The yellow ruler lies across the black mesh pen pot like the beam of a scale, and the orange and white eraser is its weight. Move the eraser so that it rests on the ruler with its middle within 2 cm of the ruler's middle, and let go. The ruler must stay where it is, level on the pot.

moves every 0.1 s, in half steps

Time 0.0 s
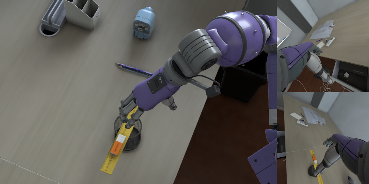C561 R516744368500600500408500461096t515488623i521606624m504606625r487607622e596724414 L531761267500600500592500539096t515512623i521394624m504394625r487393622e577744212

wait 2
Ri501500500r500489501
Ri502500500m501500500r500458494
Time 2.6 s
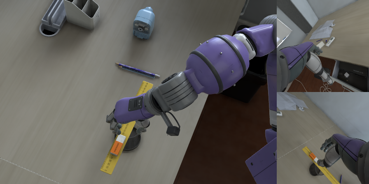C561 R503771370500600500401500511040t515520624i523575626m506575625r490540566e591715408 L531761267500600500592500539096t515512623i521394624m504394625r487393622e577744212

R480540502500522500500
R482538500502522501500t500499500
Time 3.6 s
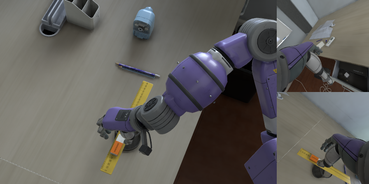C561 R496786371500600500407500538041t515519624i523575625m506575625r490540566e578712402 L531761267500600500592500539096t515512623i521394624m504394625r487393622e577744212

hold
R500502500t500501500i500499500m500499500
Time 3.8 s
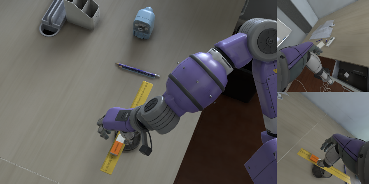C561 R496786371500600500407500538041t515519624i523575625m506575625r490540566e578712402 L531761267500600500592500539096t515512623i521394624m504394625r487393622e577744212

R500504500t500502500
R501508498t501510499i500496500m500496499r500500499
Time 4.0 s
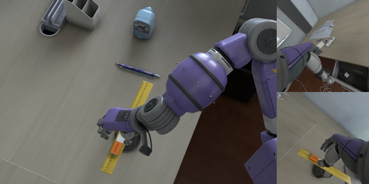C561 R496786371500600500407500538039t515520624i523574625m506574625r490540566e578712402 L531761267500600500592500539096t515512623i521394624m504394625r487393622e577744212

R501510498t500502500i500498500m500498500
R502514501t500507499i500496499m500496499
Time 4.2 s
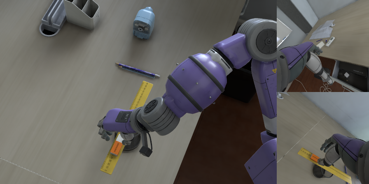C561 R496787370500600500407500538033t516525624i523572625m506572625r490540566e578713402 L531761267500600500592500539096t515512623i521394624m504394625r487393622e577744212

R502518501t499498500i500499500m500499500
R500522500r500500501
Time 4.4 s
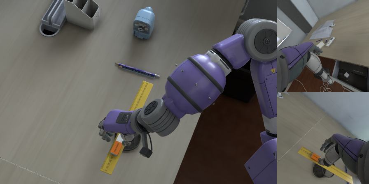C561 R496789371500600500407500538031t515525624i523571625m506571625r490540565e577713402 L531761267500600500592500539096t515512623i521394624m504394625r487393622e577744212

R500524500
R499524502
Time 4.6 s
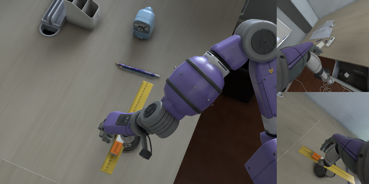C561 R496792371500600500407500538033t515523624i523571625m506571625r490540566e576714403 L531761267500600500592500539096t515512623i521394624m504394625r487393622e577744212

R500522500e490502497
R500520500
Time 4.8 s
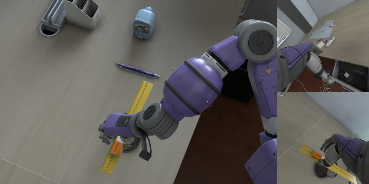C561 R496794371500600500407500538033t515523624i523571625m506571625r490540566e575715402 L531761267500600500592500539096t515512623i521394624m504394625r487393622e577744212

R500518500
R502516501
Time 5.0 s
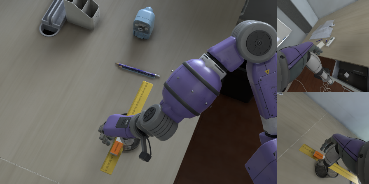C561 R496796371500600500407500538033t515523624i523571625m506571625r490540566e574715402 L531761267500600500592500539096t515512623i521394624m504394625r487393622e577744212

R502510501
R502506501
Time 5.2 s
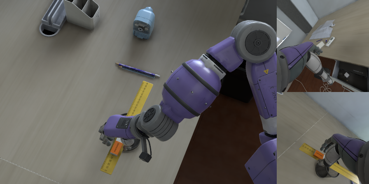C561 R496797371500600500407500538033t515523624i523571625m506571625r490540566e574716403 L531761267500600500592500539096t515512623i521394624m504394625r487393622e577744212

hold
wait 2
R501502498
